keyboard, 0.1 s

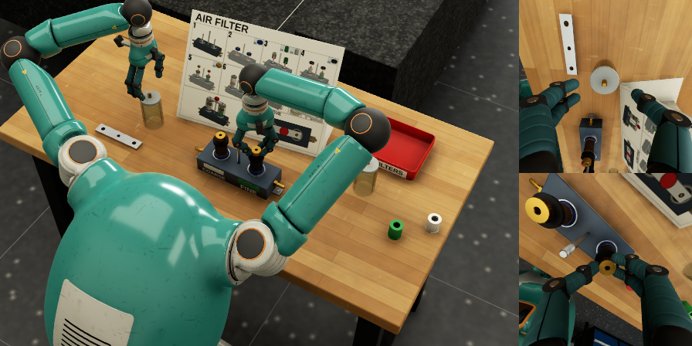R -9 1370 1215, 0 100 0, 96 0 26, 15, tips 0 -16 145, 12 16 146, -12 17 146. L -289 1349 1427, 0 100 0, 50 0 87, 74, tips 0 46 145, 12 -45 146, -12 -45 146. Base. Camera 2337, 0 77 64, 100 0 0

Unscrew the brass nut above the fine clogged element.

R> d1 f1 q12 x15 thumb 0 0 1 index 0 1 1 middle 0 1 0
